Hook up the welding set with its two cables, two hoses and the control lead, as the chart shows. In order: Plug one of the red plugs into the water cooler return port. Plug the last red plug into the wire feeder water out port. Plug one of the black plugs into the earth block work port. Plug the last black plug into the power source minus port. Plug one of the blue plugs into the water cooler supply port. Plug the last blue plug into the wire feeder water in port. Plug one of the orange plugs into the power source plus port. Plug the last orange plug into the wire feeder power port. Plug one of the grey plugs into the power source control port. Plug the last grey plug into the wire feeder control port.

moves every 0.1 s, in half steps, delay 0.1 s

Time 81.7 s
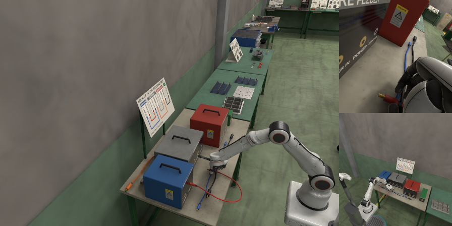C532 R571826576489599508546498589013t524542655i525591657m509561605r486557594l470556585e641695511

R503510499
R503504499
hold
R502500501
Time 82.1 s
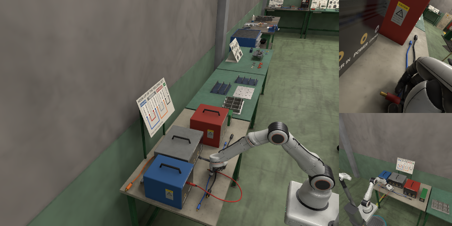C532 R571829576489599509546498589013t524542655i525592657m509561605r486557594l470556585e639696512

Rt500503500i500496500
Rt500505500i500494500
hold
Rt500503500i501494499
Rt500502500i501494499
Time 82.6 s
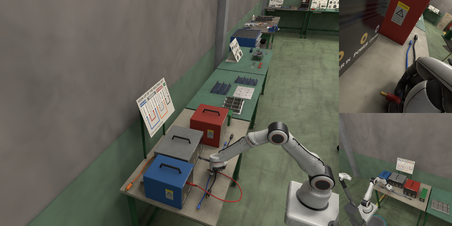C532 R571829576489599509546498589007t524546655i525587657m509561605r486557594l470556585e639696512

Rt500502500i501494500
Rt500503500i500495500
Rt500502498i500497498r500500499
Rt502510494i502490493m500501497r500501496l501500497
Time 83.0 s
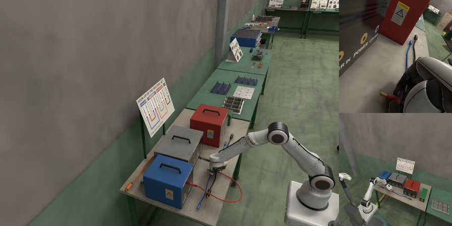C532 R571829576489599509546498589002t524548655i526582658m509561605r486557594l470556585e639696512

Rt503518490i504483489m500500495r500500496
Rt503520490i504482489r500500496l501501496
Ri503481490m500500495r500500496l501501496
Rt502519492m500500496r500500496
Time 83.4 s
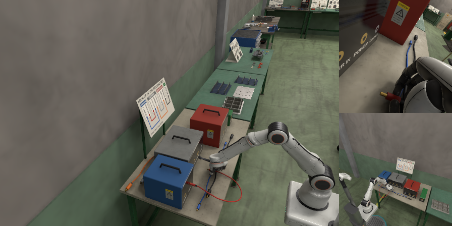C532 R571829576489599509546498589000t525550653i528580655m509562600r486557590l470556581e639696512

R503494499502500501500m500500496r500501496l500501497
R503490499503500503500m500500496r500501496l500501497
R503482499502500505500
R503474499503500508500t503519491m500500496r499501496l500501497
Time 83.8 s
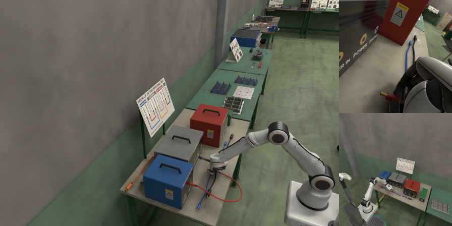C532 R571828576488599510546497589000t524550654i526580656m509562595r486558585l470558577e640696511

R504464500505500509500
R505460498506500511500m500501497r499501497l500501497
R505458498506500511500
R505462498505502509500m500502498r500502498
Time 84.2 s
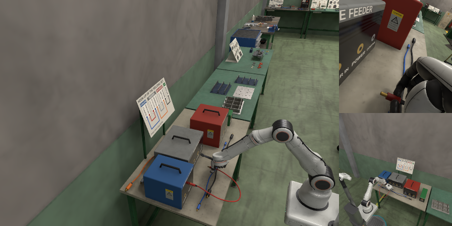C532 R571821576481597513546497589000t524550654i526580656m509562591r486558581l469559574e645690509

R503476499502502505500
R502492501501500503500
hold
hold
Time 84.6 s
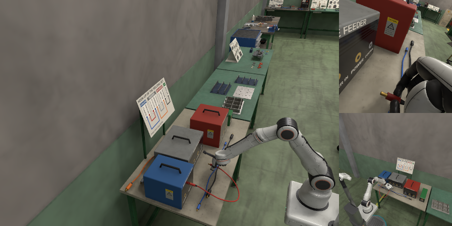C532 R571816576476596515547497588000t524550654i526580656m509564589r486560579l469559572e648687508

R499496493497500501500
R494492484497500503500
R489486475493500506500
R485484465488500508500
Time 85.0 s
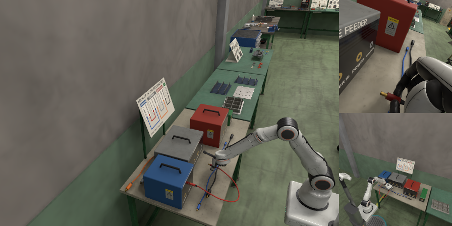C532 R571816574475596514547499588000t524550654i526580656m509564589r486560579l469559572e648687507

R479478453484500512500
R472474444481498513500
R471480441480498511500
R468490444478500505500
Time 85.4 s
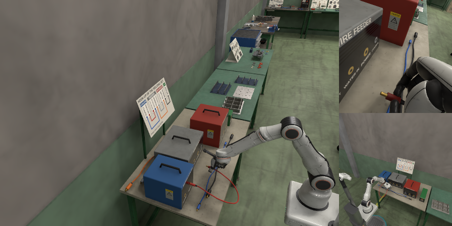C532 R565812564468595504546512588000t524550654i526580656m509564589r486560579l469559572e652684505

R473502462481500494500
R482508481485498485500
R490514493488498484500
R494512499490500487500
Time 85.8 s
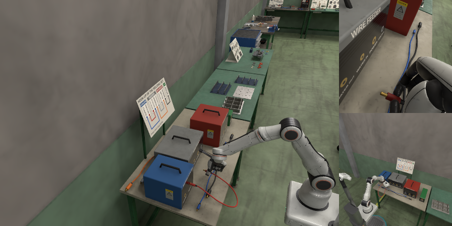C532 R559812555471595492547521586000t524550654i526580656m509564589r486560579l469559572e649686504

R497508501493500492500
R499504502
R502500501498500499500
hold
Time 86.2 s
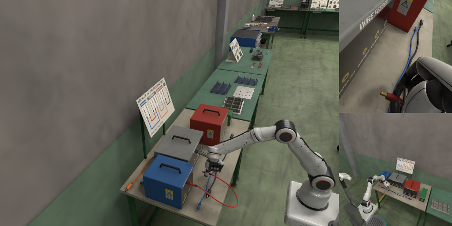C532 R558814555477597487548523585000t524550654i526580656m509564589r486560579l469559572e645689506

hold
hold
R496498505
R490498509
R479500513
